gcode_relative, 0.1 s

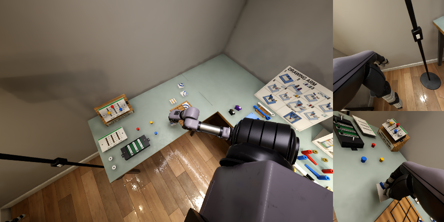R 328 -379 66, 1 0 -100, 100 8 1, 0, tips 15 39 125, 21 54 126, 5 54 125, -12 41 58, -27 39 53. L 592 424 213, 0 0 -100, -100 0 0, 96, tips 15 12 123, 26 -105 124, 5 -106 125, -16 -106 122, -40 -102 103. Base. Camera 193 -55 881, 24 -40 -88, -86 -52 0

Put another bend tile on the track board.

T1 G91 G1 X0.7 Y-12.5 Z-0.3 A-0.2 B-0.8 C7.7 S0.0
T1 M100 (ring) -0.1 0.8 -1.5
T1 M100 (little) -0.2 0.8 -1.7
